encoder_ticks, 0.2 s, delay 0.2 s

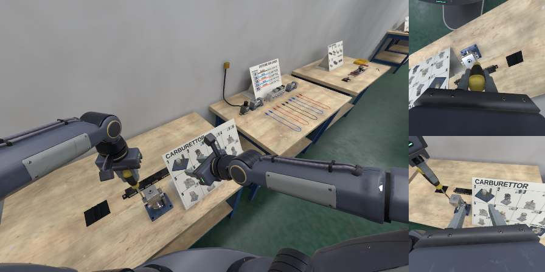R joints -37 2 -3 131 -6 10 -15, 376 9 324, 51 57 -64, 75 -67 0, 54. L joints -2 2 8 110 -21 73 -159, 358 227 303, 0 0 -100, -6 100 0, 29. Torso joints 593. Base. Camera 54 -5 771, 72 -5 -69, -6 -100 0
1628,2072,2010,3534,1984,2167,1874,54,2025,2076,2143,3301,1809,2873,242,29,593,0,0,2048

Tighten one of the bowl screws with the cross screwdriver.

1628,2072,2010,3535,1984,2166,1874,54,2018,2075,2137,3294,1813,2882,545,0,593,0,0,2048
